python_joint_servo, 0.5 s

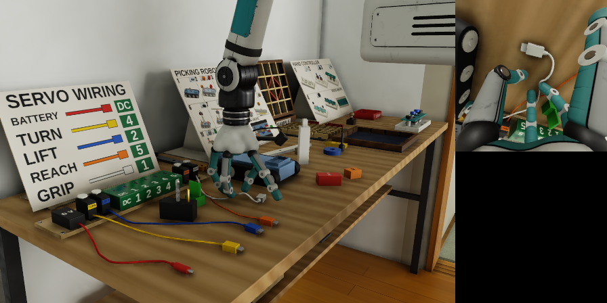R joints -11 59 104 0 17 -69, 532 92 24, 0 0 -100, 19 98 0, 30, tips 0 -23 146, 111 -36 131, 14 18 146, -14 19 146, -112 -36 130. Torso joints 799. Base. Camera -129 661 342, 75 -61 -26, -64 -77 0
arm.servo_j([-0.190, 1.036, 1.809, 0.009, 0.297, -1.198])
arm.gripper.move(0.030)
arm.move_thumb(0.000, -0.023, 0.146)
arm.move_index(0.111, -0.036, 0.131)
arm.move_middle(0.014, 0.018, 0.146)
arm.move_ring(-0.014, 0.019, 0.146)
arm.move_little(-0.112, -0.036, 0.130)
torso.move(0.799)
base.move(0.000, 0.000, 0.000)

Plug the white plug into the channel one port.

arm.servo_j([-0.186, 0.977, 1.848, 0.006, 0.318, -1.190])
arm.move_index(0.112, -0.036, 0.130)
arm.move_little(-0.113, -0.036, 0.130)
